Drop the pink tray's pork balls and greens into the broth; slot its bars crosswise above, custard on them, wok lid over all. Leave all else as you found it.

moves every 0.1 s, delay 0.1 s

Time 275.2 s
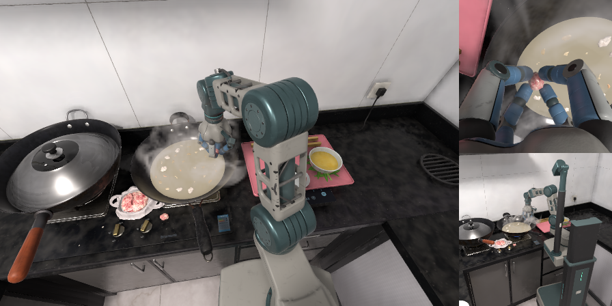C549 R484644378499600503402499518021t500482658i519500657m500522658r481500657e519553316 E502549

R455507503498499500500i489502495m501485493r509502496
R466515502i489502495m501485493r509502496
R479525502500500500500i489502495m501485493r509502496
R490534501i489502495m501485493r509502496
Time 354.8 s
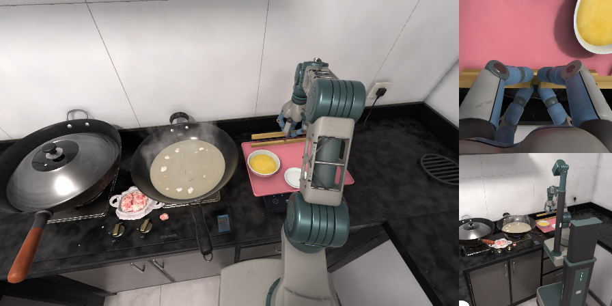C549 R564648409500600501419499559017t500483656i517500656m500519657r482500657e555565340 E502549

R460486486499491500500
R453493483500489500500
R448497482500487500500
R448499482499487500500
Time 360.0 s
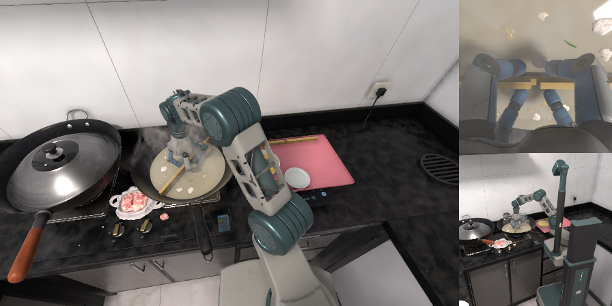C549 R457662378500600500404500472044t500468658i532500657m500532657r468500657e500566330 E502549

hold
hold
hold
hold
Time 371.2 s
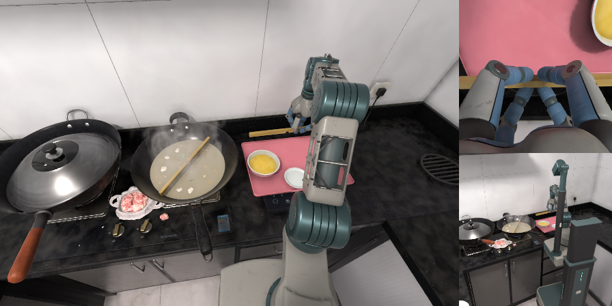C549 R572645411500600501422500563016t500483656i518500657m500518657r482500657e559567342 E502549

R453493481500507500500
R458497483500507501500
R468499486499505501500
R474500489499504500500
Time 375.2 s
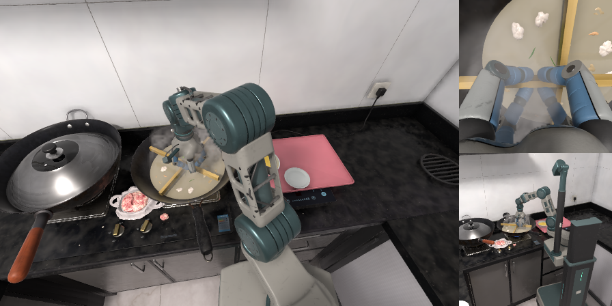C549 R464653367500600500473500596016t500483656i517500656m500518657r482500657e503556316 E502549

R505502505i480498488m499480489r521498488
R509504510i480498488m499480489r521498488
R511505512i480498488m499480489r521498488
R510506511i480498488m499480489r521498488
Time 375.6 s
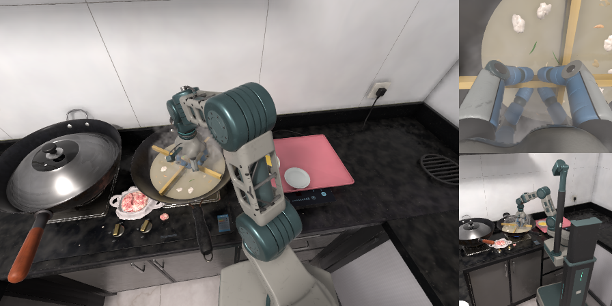C549 R466655370500600500473500596016t500483656i517500656m500518657r482500657e504556317 E502549

R506507507i480498488m499480489r521498488
R502507502i480498488m499480489r521498488
R500505499i480498488m499480489r521498488
R500501498i480498488m499480489r521498488
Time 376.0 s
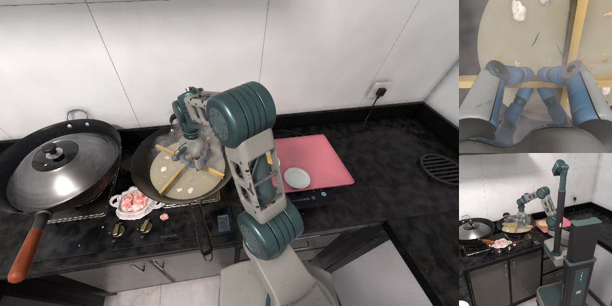C549 R469658372500600500473500596016t500483656i517500656m500518657r482500657e504557320 E502549

R500500498i480498489m499480489r521498489
Ri480498489m499480489r521498489
R499500498i480498488m499480489r521498488
R499500498i480498488m499480489r521498488
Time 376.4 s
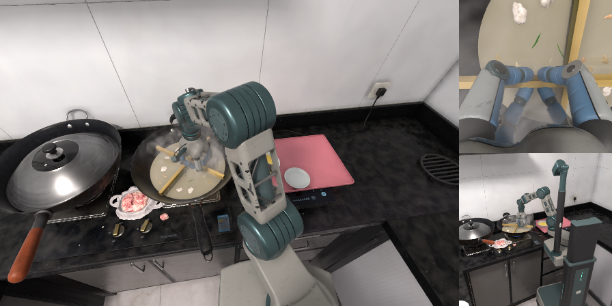C549 R469658372500600500473500596016t500483656i517500656m500518657r482500657e504557320 E502549

R500502499i480498489m499480489r521498488
R501503501i480498489m498480489r521498488
R501504502i480498489m498480489r521498488
R500504502i480498488m498480489r521498488
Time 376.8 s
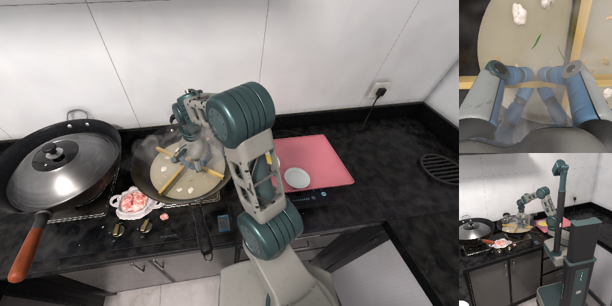C549 R468659372500600500473500596016t500483656i517500656m500518657r482500657e504557320 E502549

R499503501i480498488m498480489r521498488
R498501501i480498488m498480489r521498488
R497501502i480498489m498480489r521498488
R496501502i480498489m498480489r521498488
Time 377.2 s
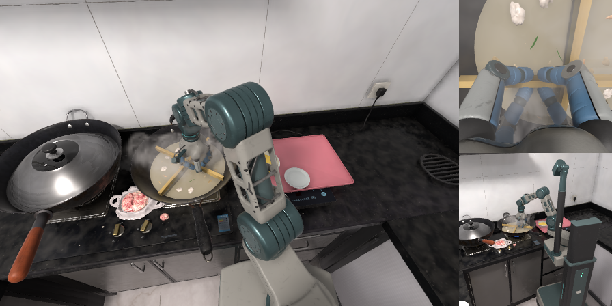C549 R468660372500600500473500596015t500483656i517500656m500518657r482500657e503558321 E502549

R497501502i480497489m498480489r522497488
R498501502i480497489m498480489r522497488
R500502501i480497489m498480489r521497488
R501503500i480497488m498480489r521497488
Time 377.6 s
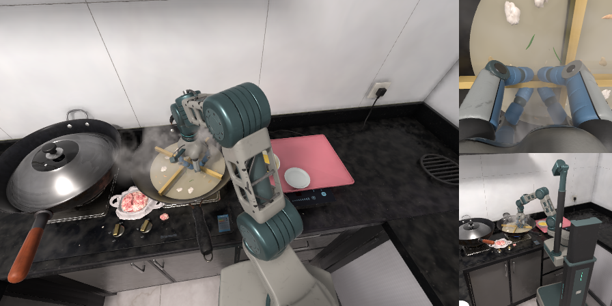C549 R467660373500600500473500596016t500483656i517500656m500518657r482500657e502558322 E502549

R502505499i480497488m498480489r521497488
R502505499i480497489m498480489r521497488
Ri480497489m498480489r521497488
R501502500i480497489m498480489r521497488
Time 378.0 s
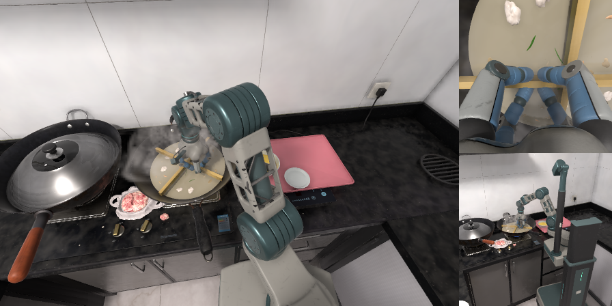C549 R467662373500600500473500596015t500483656i517500656m500518657r482500657e502559322 E502549

Ri480497489m498480489r521497488
Ri480497489m498480489r521497488
Rt500509496i485498492m499485492r516498492
Rt500503499i495499498m499495498r506499498
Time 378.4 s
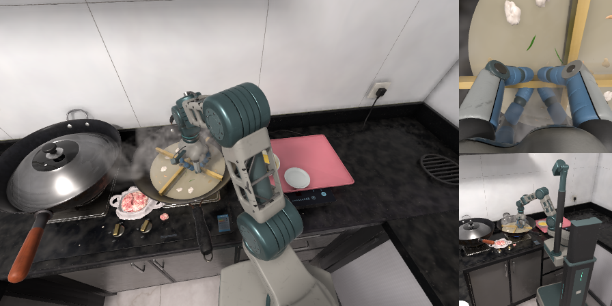C549 R467662373500600500473500596016t500483656i517500656m500518657r482500657e502558322 E502549

Rt500499500i501500500m500501500r499500500
Rt500497500i503500500m500503500r497500500
Rt500495500i505500500m500505500r495500500
Rt500491500i509500500m500509500r491500500
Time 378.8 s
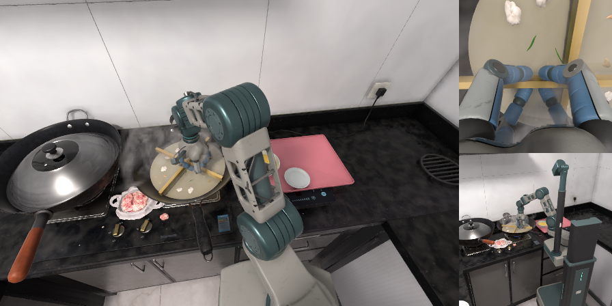C549 R467662373500600500473500596022t500480657i520500657m500521657r479500657e502559322 E502549

Rt500490500i510500500m500508500r491500499
R500500500t500495501i505500501m500505501r495500500
R500499500
R500493500
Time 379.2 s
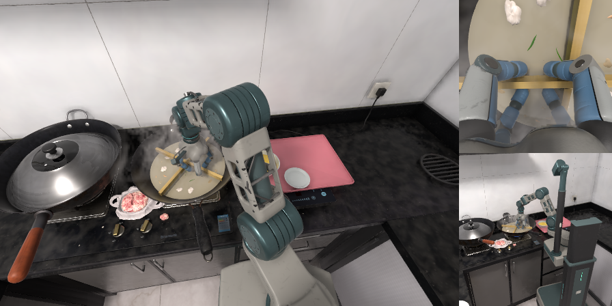C549 R467662373500600500473500596039t500471657i529500657m500529657r471500657e502559322 E502549

R500486500
R500484500
R499485500
R499491500
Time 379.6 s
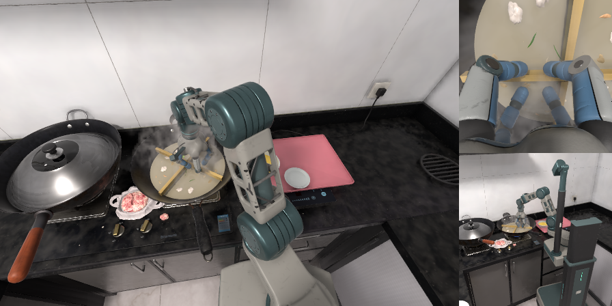C549 R467657373500600500473500596039t500471658i529500658m500529658r471500657e503557320 E502549

hold
hold
R502489500t500494500i505500500m500505500r495500500
R504478500500499500500
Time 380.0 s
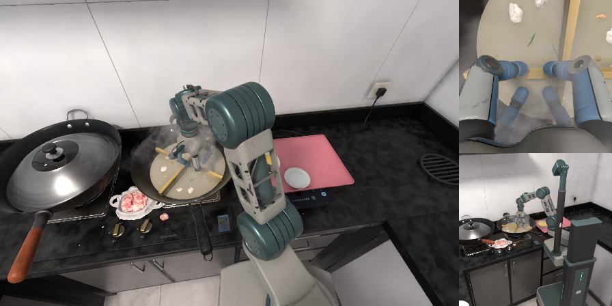C549 R467655372500600500473500596039t500471658i529500658m500529658r471500657e504557320 E502549

R512474501500497500500t500484500i516500500m500516500r484500500
R522476503500494500500t500475500i526500500m500526500r474500500
R534485504500491500500t500467500i534500500m500534500r466500500
R544494504499489499500t500464499i538500499m500538499r463500499
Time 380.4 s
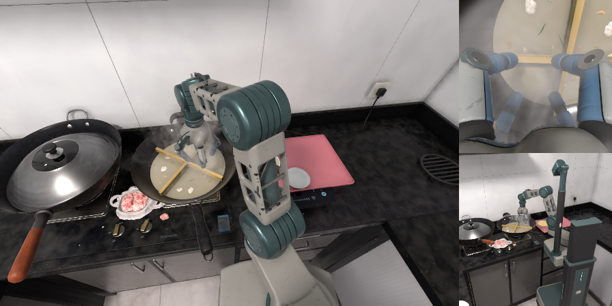C549 R474644373499600501466499594082t500448658i549500658m500550658r450500658e509554316 E502549

R548499505499487499500t500469499i535500499m500534499r466500499
R549500505500487500500t500480499i523500499
R550500503500487500500
R550500503500487500500e522497494
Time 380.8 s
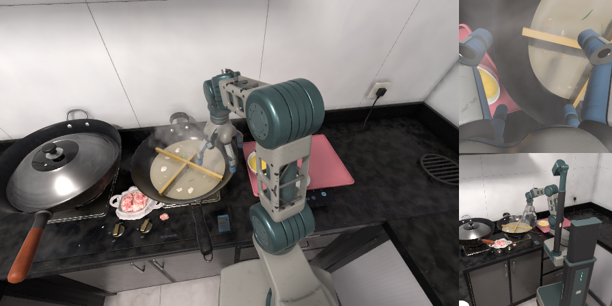C549 R495644375499600500449499586157t500411657i588500658m500587658r413500657e521552314 E502549

R550500503500487499500e521497495
R549500503500487499500
R549500502500487499500
R547501502500487500500
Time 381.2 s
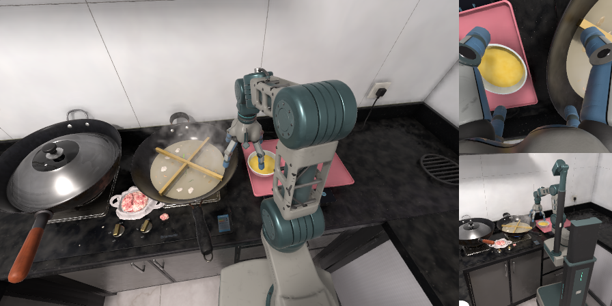C549 R516644376500600500433499574160t500410657i590500658m500589658r411500657e531550312 E502549

R542504502500489500500
R538509502500491499500
R527519502500493499500
R515526501500496499500
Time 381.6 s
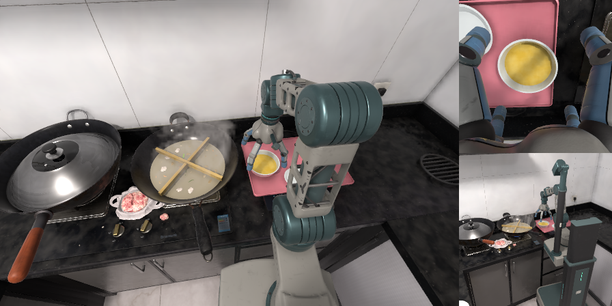C549 R534647377500600500422499562160t500410657i590500658m500589658r411500657e540550311 E502549

R507526500
R502520500500500500500
R501511500
R500503500
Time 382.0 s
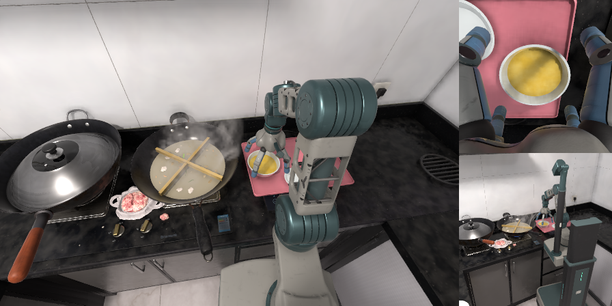C549 R536657377500600500420500560160t500410657i590500658m500589658r411500657e542552317 E502549

hold
hold
R500504504
R500509508t500501500i499500500m500499500r502500500
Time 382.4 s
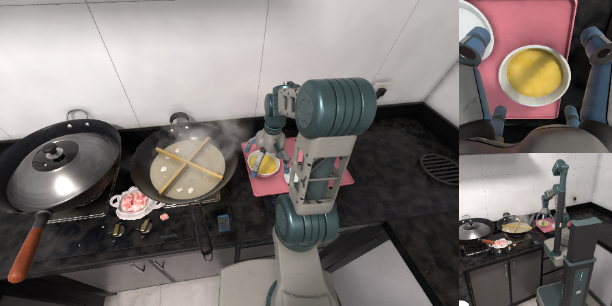C549 R536657377500600500420500560160t500410657i590500658m500589658r411500657e542552317 E502549

R499515512t500505501i494500502m500494502r507500502
R498518513t500503500i497500500m500497500r502500500
R498519509t500506502i490500503m500491503r510500503
R499518503t500501500i499500499m500500499r500500499
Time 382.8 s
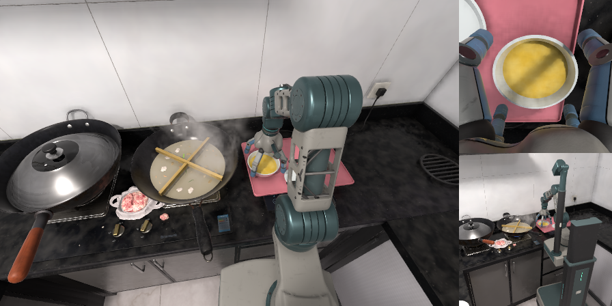C549 R536664382500600500420500560152t500414658i586500658m500585658r415500658e541554324 E502549

R500514500t500504501i495500501m500495501r506500501
R500509500t500497499i504500498m500504498r497500499
R500505500t500498499i503500499m500503499r496500499
hold
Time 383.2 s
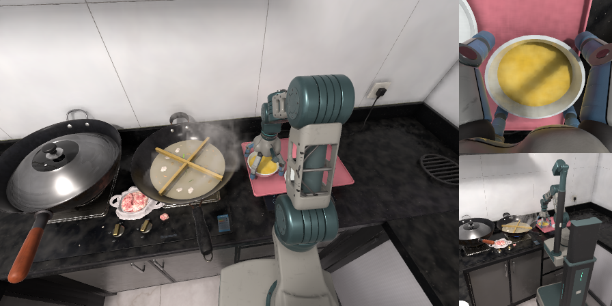C549 R536669382500600500420500560149t500415658i583500658m500583659r418500658e540556328 E502549

Rm500501499
Rt500505500i495500500m500496500r505500500
Rt500512500i489500500m500489500r512500500
Rt500512500m500489500
